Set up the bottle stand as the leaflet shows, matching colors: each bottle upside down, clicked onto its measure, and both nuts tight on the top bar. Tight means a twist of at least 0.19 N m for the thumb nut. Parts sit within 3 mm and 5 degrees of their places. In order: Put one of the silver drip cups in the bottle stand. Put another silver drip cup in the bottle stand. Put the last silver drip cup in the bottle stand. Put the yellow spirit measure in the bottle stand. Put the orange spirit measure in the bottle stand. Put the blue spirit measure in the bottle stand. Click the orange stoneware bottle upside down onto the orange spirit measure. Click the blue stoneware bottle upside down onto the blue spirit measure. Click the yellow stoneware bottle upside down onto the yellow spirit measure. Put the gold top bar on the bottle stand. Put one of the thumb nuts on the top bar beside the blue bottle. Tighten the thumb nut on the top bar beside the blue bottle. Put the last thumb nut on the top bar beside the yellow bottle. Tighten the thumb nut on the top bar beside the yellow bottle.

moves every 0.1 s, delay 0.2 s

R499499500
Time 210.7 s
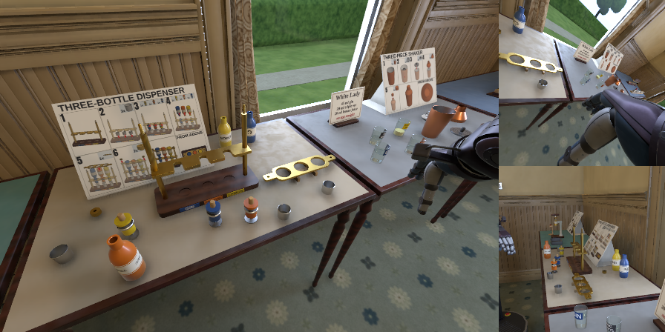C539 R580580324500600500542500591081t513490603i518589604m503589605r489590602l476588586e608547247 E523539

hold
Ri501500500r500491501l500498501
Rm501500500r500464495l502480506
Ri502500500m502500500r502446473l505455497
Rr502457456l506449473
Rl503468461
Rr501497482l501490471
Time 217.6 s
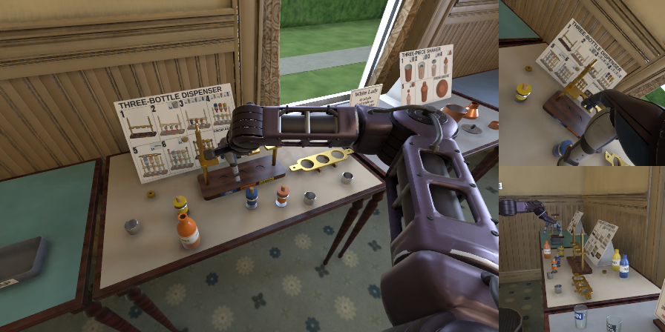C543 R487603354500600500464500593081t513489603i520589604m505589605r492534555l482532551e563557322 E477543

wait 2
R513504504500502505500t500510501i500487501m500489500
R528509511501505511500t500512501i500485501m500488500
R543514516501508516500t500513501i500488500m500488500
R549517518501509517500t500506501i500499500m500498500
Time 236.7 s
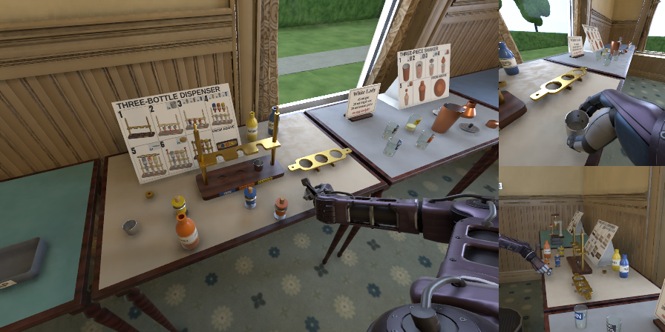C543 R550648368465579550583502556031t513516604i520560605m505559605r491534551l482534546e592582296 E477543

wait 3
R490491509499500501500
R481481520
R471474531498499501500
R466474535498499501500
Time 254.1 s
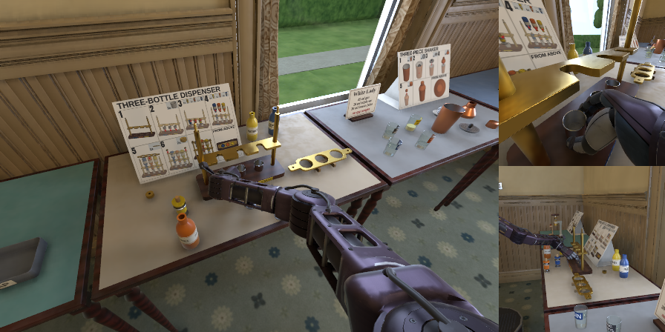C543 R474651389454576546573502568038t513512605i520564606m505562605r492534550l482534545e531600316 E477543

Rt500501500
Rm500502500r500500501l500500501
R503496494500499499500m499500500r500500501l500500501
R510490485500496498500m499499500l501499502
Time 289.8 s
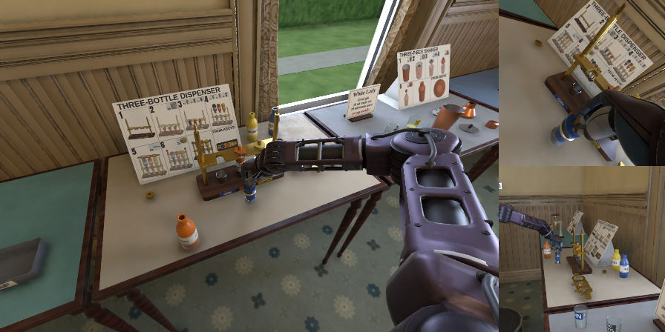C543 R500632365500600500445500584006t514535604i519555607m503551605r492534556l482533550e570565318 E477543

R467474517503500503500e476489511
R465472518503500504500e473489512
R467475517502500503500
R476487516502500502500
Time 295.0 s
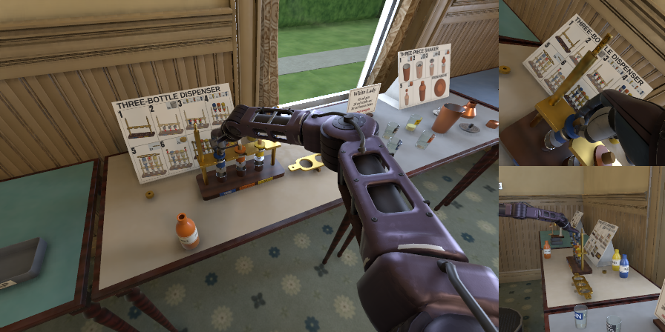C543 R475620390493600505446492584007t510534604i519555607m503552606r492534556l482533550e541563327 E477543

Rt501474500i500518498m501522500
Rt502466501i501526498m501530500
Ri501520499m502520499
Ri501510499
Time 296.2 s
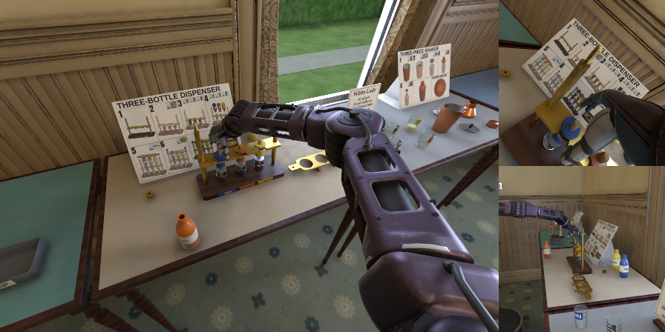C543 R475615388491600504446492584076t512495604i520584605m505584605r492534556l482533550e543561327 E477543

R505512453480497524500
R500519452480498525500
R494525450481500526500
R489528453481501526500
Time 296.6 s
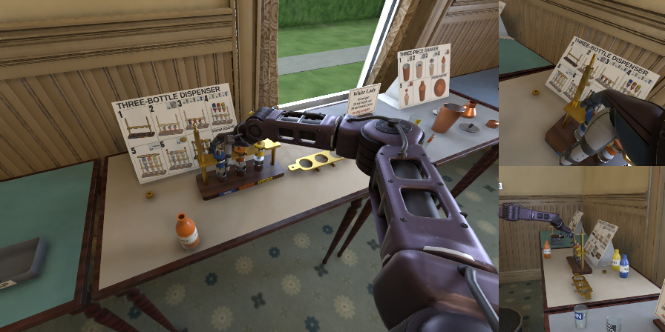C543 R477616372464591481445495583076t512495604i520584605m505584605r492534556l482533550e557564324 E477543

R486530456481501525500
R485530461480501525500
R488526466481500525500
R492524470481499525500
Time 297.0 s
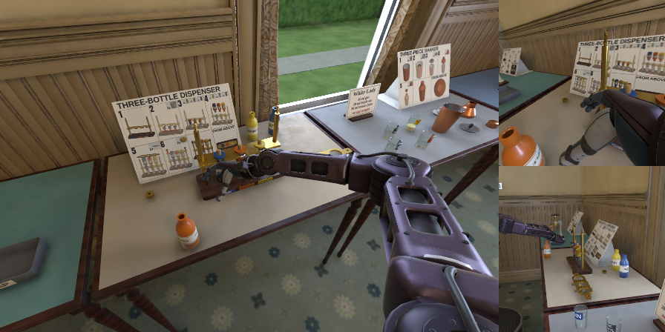C543 R472626353436567461446498584076t512495604i520584605m505584605r492534556l482533550e566579318 E477543

R495523473481497525500
R495524478485497521500
R494526484491499513500
R494522490496500506500
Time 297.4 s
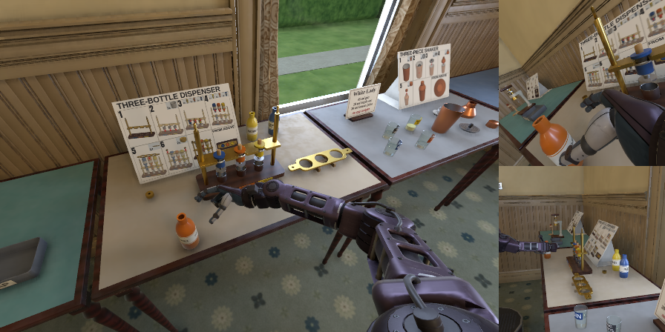C543 R468635341421530446444503583076t512495604i520584605m505584605r492534556l482533550e565603306 E477543

R496511495
hold
R499500499
hold
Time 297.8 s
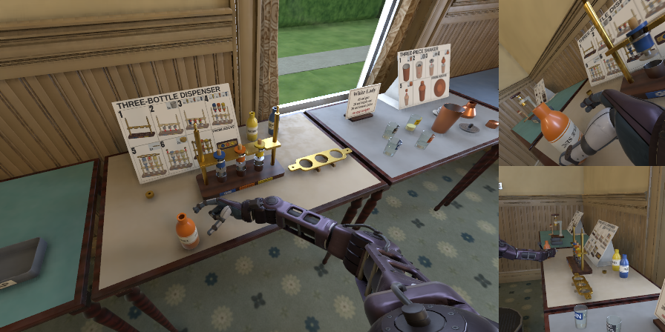C543 R466642338419520444444502583076t512495604i520584605m505584605r492534556l482533550e559614299 E477543

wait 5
R499500500
hold
hold
hold
R492502494
R485504489500499500500
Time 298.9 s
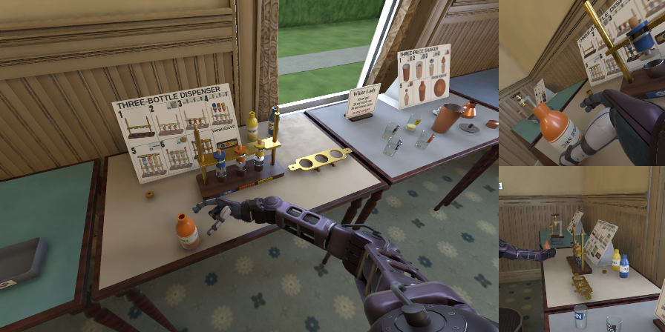C543 R466642338419521444444502583076t512495604i520584605m505584605r492534556l482533550e559614300 E477543

R481505486
R481505486
R483504487
R485503489
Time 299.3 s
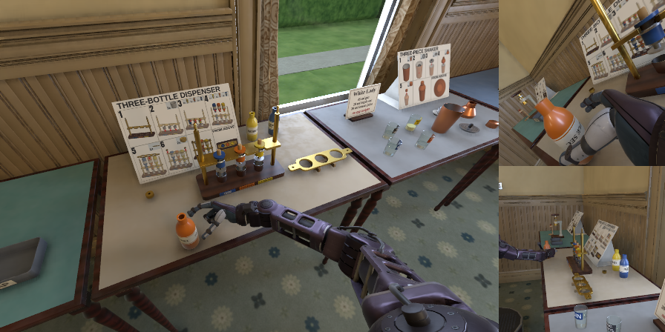C543 R462643335420520444443502582076t512495604i520584605m505584605r492534556l482533550e557615299 E477543

R491502493
hold
hold
hold
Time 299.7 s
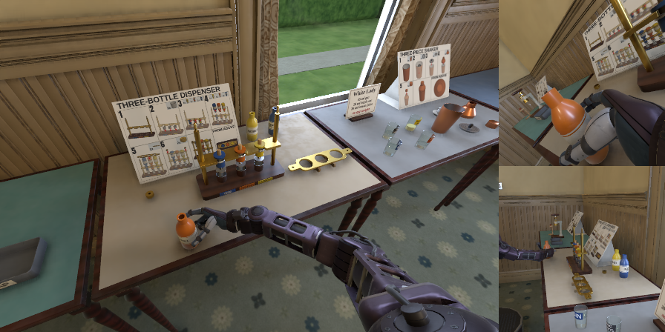C543 R456645331420520444443502582076t512495604i520584605m505584605r492534556l482533550e554617298 E477543

Rt502514500i498489501m498487500
Rt504526500i498482501m498485501
Rt504534500i500488502m497490503
Ri501491502m499492503
Rt501526498i502492502m499492503
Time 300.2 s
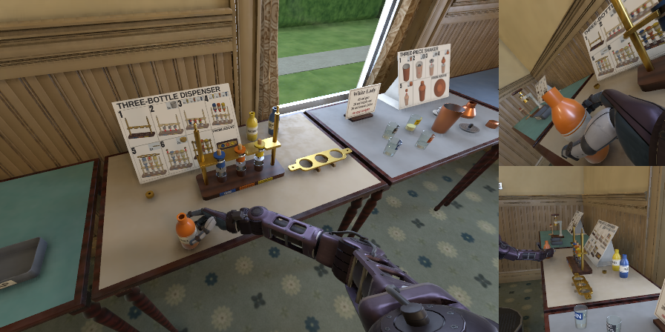C543 R456645331420520444443502582054t514507605i518574606m503574605r492534556l482533550e554617298 E477543

Rt501533493i503491502
Rt500535491i502488501m499488501
Rt499532492i501485501m499486500
Rt499530492i500482501m500483499
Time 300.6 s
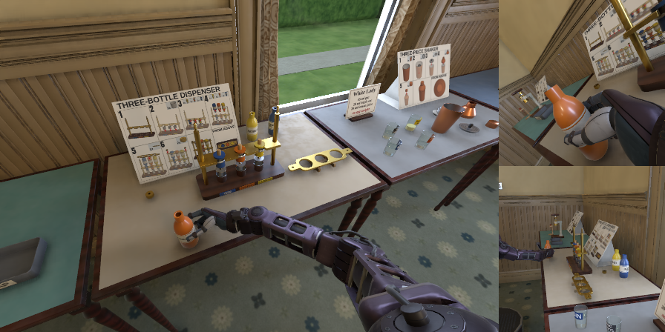C543 R456645331420520444443502582046t517518607i520576608m502575610r492534556l482533550e554617298 E477543

Rt500530492
hold
hold
R499493499
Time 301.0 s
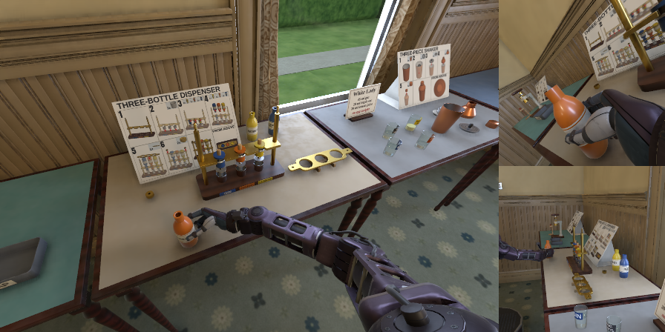C543 R456645331420520444443502582045t516518608i521577608m502576610r492534556l482533550e554617298 E477543

R499487499
R499483499500500499500
R500485499
R500490499500500500500
hold
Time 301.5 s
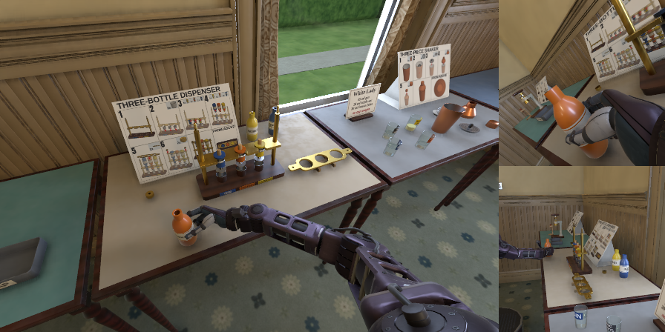C543 R456641331420521444443503582045t515518607i521576608m502576610r492534556l482533550e556615299 E477543

hold
R499499499
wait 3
R509491508507499496500
R519483517514497492500
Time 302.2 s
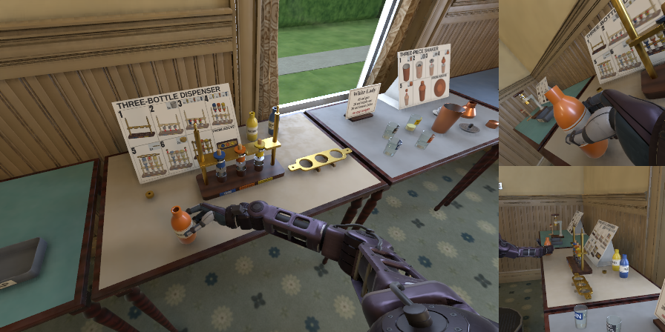C543 R456639331420521444443503582045t515518607i521576608m502576610r492534556l482533550e557614300 E477543

R528475525521496488500
R531472528524495486500
R532470531526496485500
R532470533526496485500e520457515
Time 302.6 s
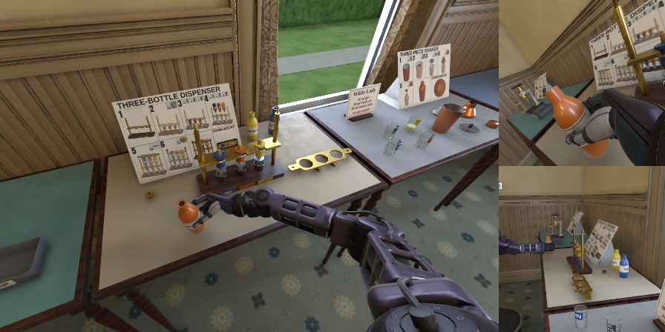C543 R463634337424537446440495580045t515518607i521576608m502576610r492534556l482533550e563606305 E477543

R529473533525497485500
R526474535526497485500
R522477533526498485500
R520478533526499484500
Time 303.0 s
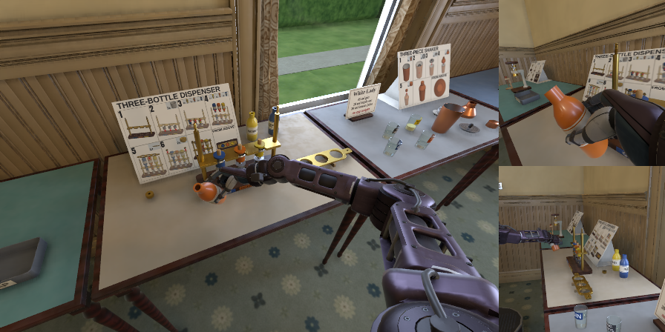C543 R476623351438568462434481572045t515518607i521576608m502576610r492534556l482533550e570589312 E477543

R516481530526500484500
R513482528525500483500
R509483525525501483500
R507484522525502483500
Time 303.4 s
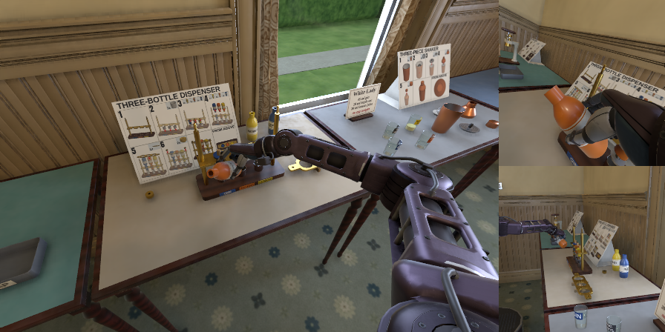C543 R485616366456589489427471562045t515518607i521576608m502576610r492534556l482533550e572580314 E477543

R505486518525502482500
R504487515525502482500
R503488513524502482500
R502488511524503482500
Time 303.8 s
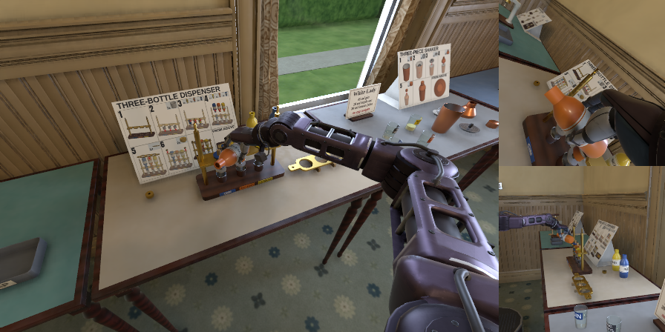C543 R489610376478595522421470553045t515518607i522576608m502576611r492534556l482533550e571574316 E477543

R501488510524503482500
R501489509524503482500
R500491509525503481500
R500491508525503481500e489505504
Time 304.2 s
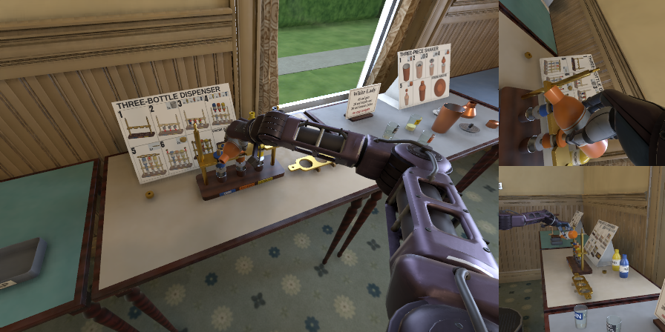C543 R491605383502585553416473547045t515518608i522576608m502576611r492534556l482533550e568573318 E477543

R499492507524503481500e489504504
R500491507524503482500e488505504
R499492506524503482500e489507503
R500493507524503481500
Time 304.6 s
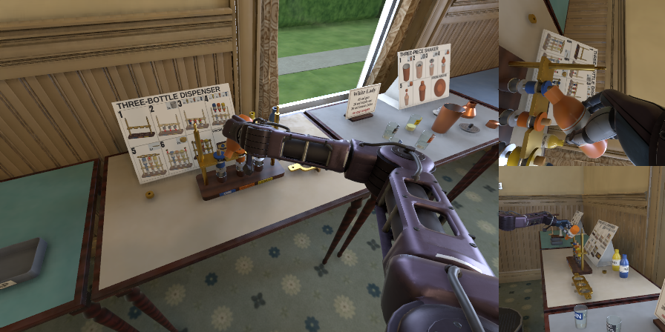C543 R492601387524559577412481543045t515518608i522576608m502576611r492534556l482533550e564575320 E477543

R499494507524503481500
R500495507524503481500
R499498507524503481500
R499500508523502482500
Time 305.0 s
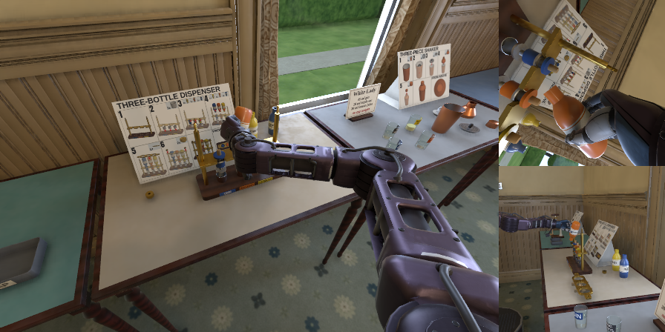C543 R492597391538523589410490541045t515518608i522576608m502576611r492534556l482533550e559578321 E477543

R498506508517501487500
R497511508511501492500
R497508505505501496500
R498503501
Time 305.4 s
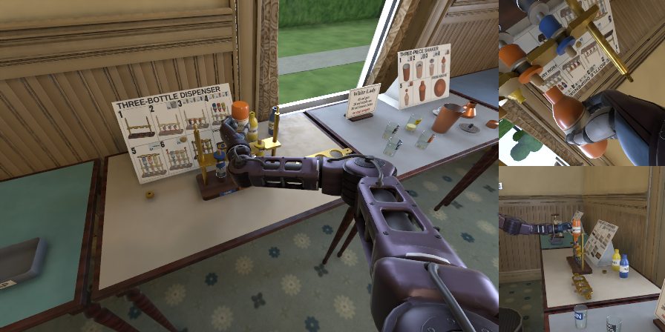C543 R492596394542487590409498542045t515518608i522576608m502576611r492534556l482533550e554583321 E477543

hold
R500499498
hold
hold
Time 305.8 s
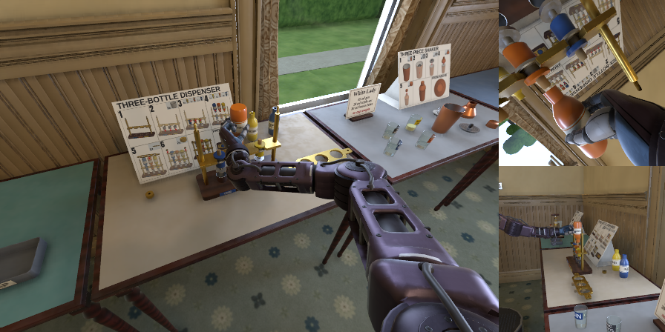C543 R492598396542481589410500543045t515518608i522576608m502576611r492534556l482533550e552585321 E477543

hold
R500498498499500500500
R500497497
R500497497499500501500
R499499498
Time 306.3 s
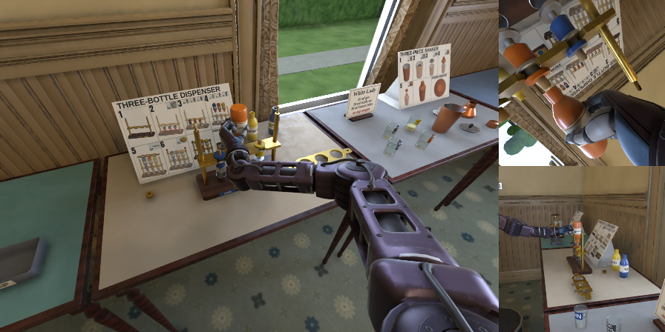C543 R492598396542482589410500543045t515518608i522576608m502576611r492534556l482533550e552585321 E477543

R499503499e499498501
R499508498
R499511499
R499512499
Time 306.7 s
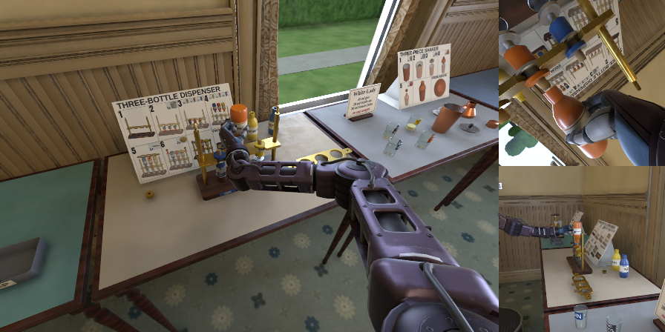C543 R492599396542483589410500543045t515518608i522576608m502576611r492534556l482533550e552584321 E477543

R499512499
R499511499
hold
hold
